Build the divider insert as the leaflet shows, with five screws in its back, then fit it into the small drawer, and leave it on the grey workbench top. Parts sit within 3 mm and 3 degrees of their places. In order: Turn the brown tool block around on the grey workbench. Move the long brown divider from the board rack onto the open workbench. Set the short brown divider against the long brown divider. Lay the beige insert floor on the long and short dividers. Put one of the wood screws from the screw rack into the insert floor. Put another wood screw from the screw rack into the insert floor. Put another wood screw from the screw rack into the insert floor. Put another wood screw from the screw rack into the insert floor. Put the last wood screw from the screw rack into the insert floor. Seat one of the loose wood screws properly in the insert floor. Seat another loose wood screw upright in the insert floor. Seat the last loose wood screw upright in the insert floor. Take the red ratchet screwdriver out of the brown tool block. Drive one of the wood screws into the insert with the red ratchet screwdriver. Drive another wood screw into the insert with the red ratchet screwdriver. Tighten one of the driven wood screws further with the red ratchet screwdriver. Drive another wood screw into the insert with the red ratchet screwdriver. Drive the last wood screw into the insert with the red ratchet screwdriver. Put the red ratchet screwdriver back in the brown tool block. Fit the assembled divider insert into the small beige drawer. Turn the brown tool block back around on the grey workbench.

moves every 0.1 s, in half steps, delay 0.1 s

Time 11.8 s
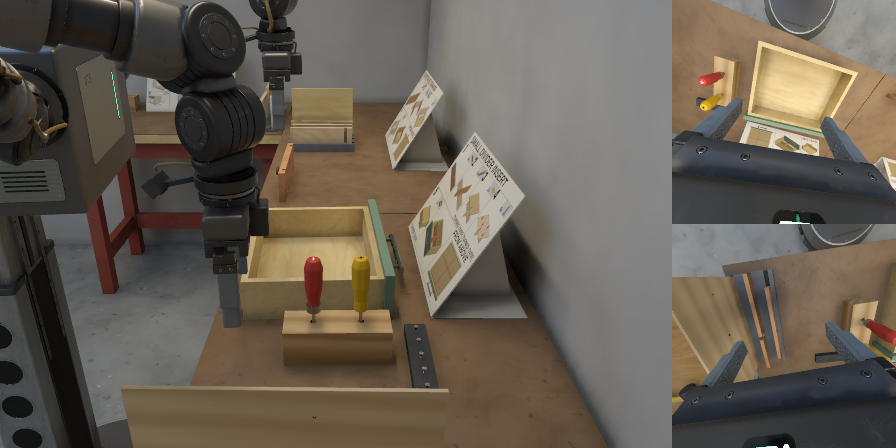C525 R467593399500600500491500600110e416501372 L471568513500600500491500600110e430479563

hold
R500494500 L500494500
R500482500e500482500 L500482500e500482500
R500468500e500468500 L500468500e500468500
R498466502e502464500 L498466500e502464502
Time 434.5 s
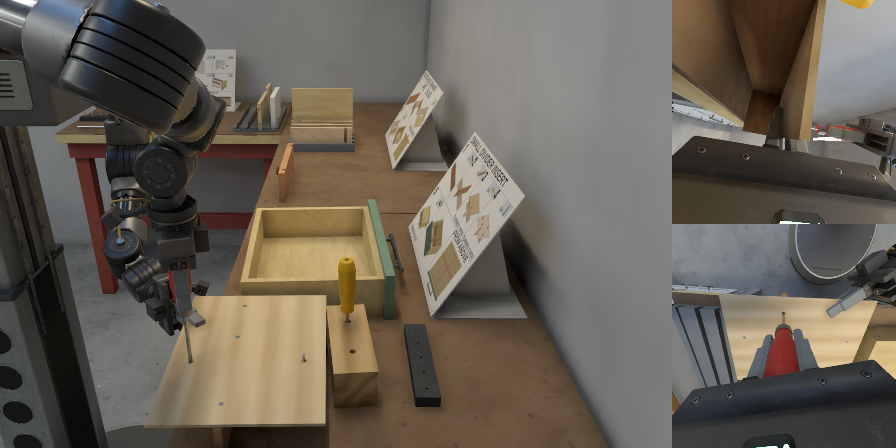C525 R440616432500600499472501596027e454520380 L439644456567500426500400500005e381604556

R502514502502450500500
R502512502502400500500e495510497
R500512502502372500500e495512493
R500512502504370499500e493508493
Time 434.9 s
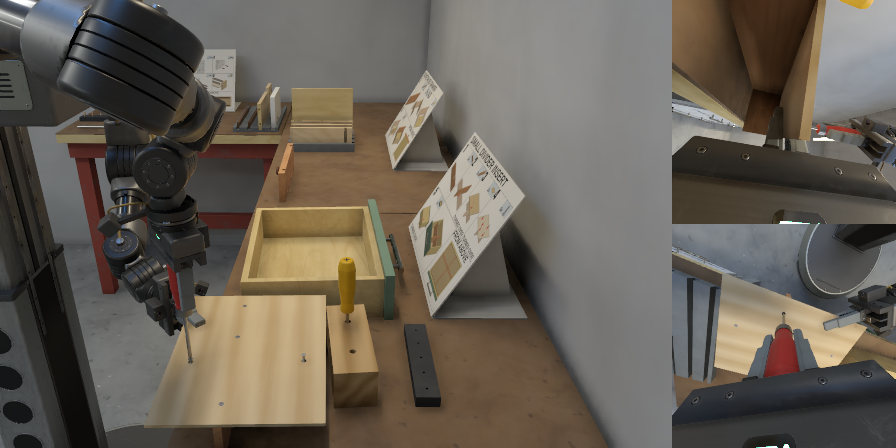C525 R440616432500600499428501569027e453520379 L439644455567500426500400500005e381604556

R500512502502366500500
R500512502502368500500
R500512502502368500500
R500512500502368502500
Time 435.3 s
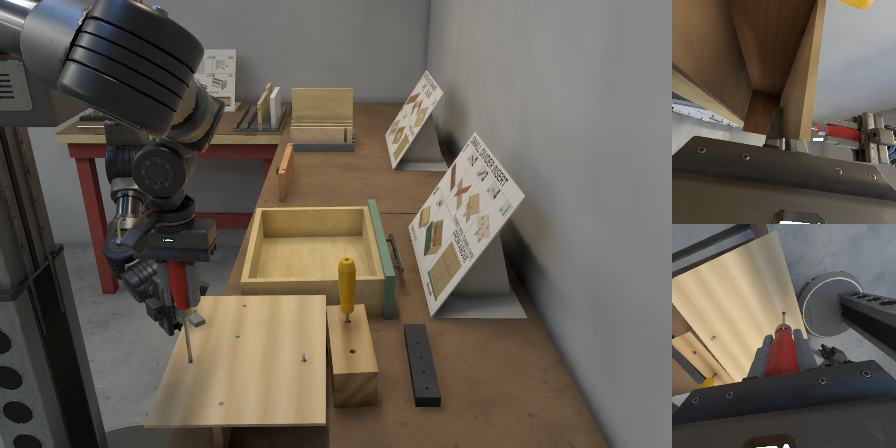C525 R440616432500600499400500498027e454520379 L439644456567500426500400500005e381604556

R500512498502368502500e493510493
R500512498502368500500e493510495
R500512498502366500500e493512495
R500512498502368500500e494510497
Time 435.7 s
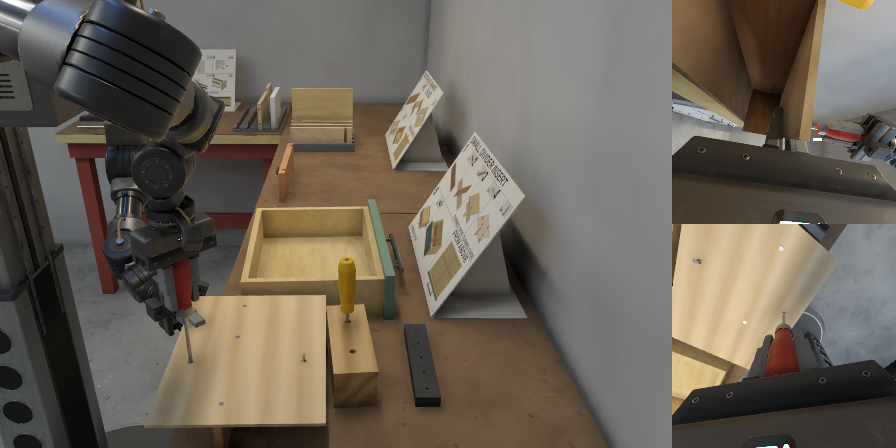C525 R440616432500600499439499421027e453521379 L439644455567500426500400500005e381604556

R502512498502366500500
R502512498502368500500
R502512498500368500500
R502512498500368500500e495514497
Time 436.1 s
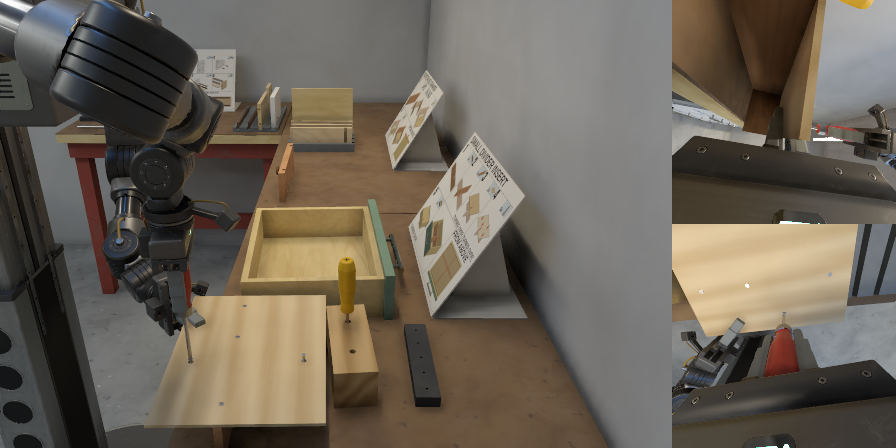C525 R440616431500600499524500403027e452522378 L439644455567500426500400500005e381604556

R502512500500368500500e497510496
R502512500502366500500e493508495
R502512500502368500500
R504512499502368502500
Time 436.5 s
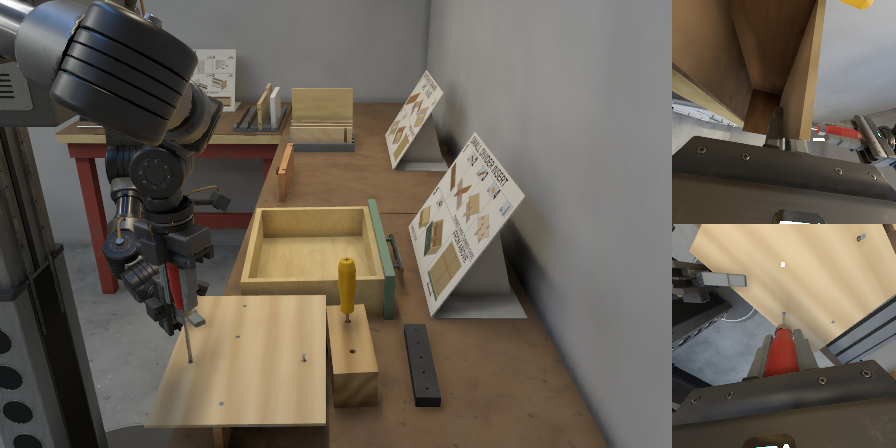C525 R440616431500600499591499457027e452522378 L439644456567500426500400500005e381604556

R504512499500366502500
R502512502502366500500e494510497
R502514502502366500500e496510499
R502514502502368500500e494512497
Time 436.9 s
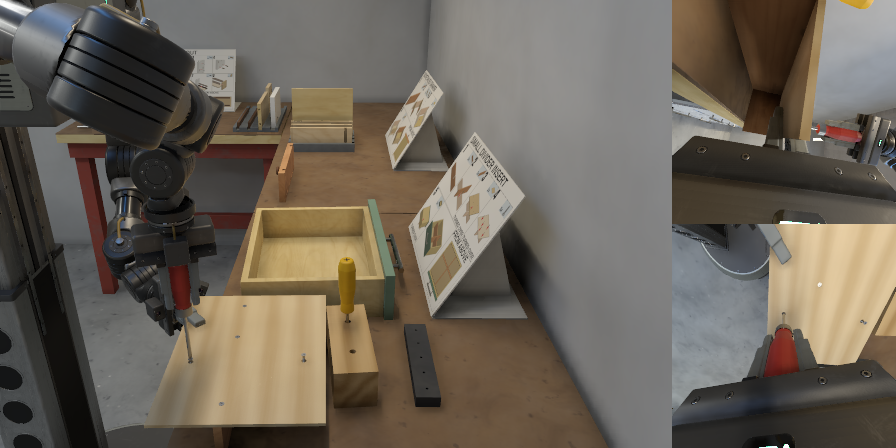C525 R440616431501600499584500554027e452523377 L439644456567500426500400500005e381604556

R502514502502368500500e494512497
R502514502502382500500e494512497
R502514502502466500500
R502514500502558500500
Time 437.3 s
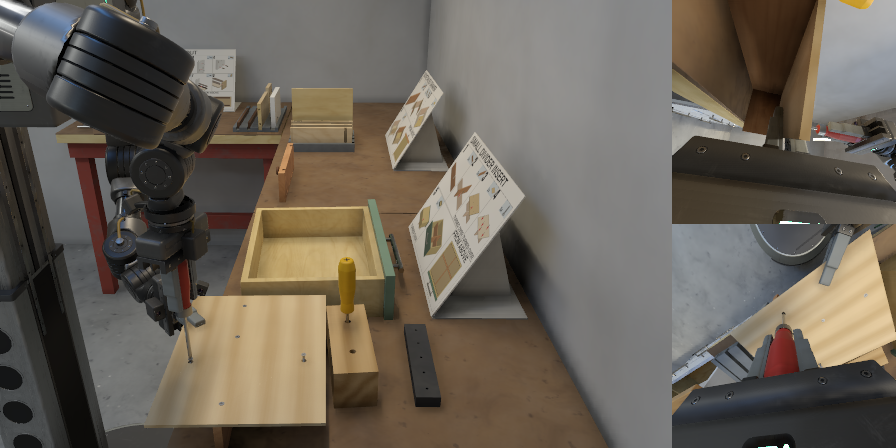C525 R440616432501600499530500595027e452523377 L439644456567500426500400500005e381604556

R500514498502616500500
R500514498502628500500
R500514498502632500500e497504496
R500514498502632500500
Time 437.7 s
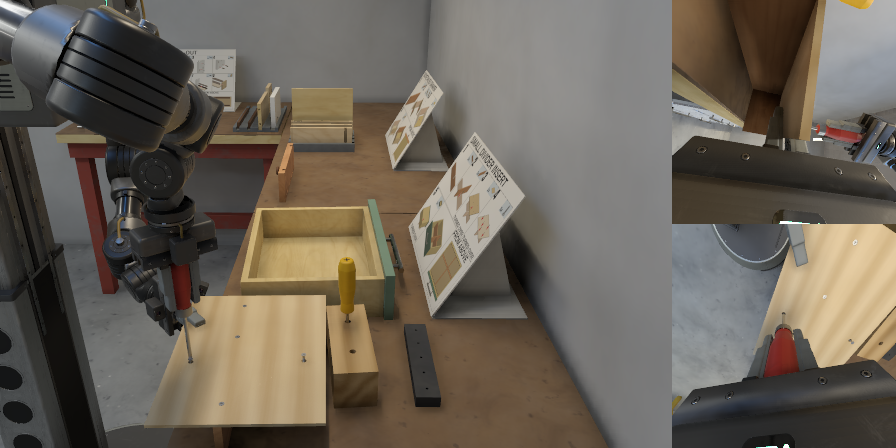C525 R440616431501600499586500550027e451523377 L439644456567500426500400500005e381604556

R500514498502632500500
R500514498502632500500
R500514498502634500500e496508501
R500516500500634500500e502508502
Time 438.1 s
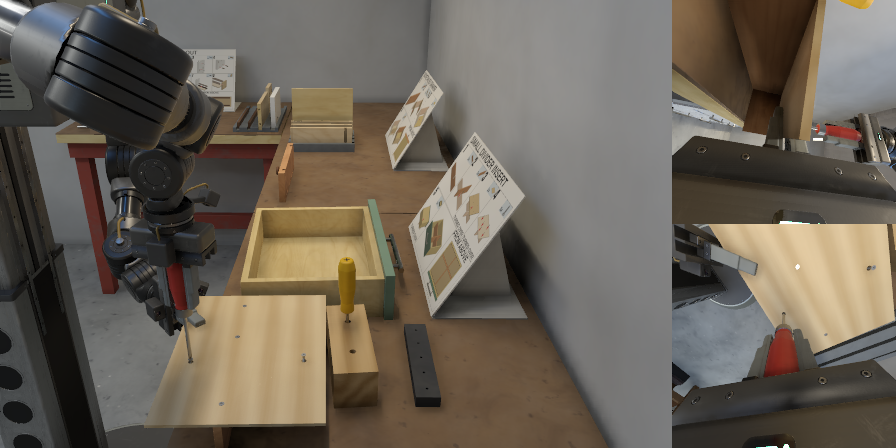C525 R440616431500600500593500464027e451523377 L439644455567500426500400500005e381604556

R500516500500632500500e503508504
R500516500500632500500e500510502
R500516500502630500500e498508500
R500516500502632500500e498508500
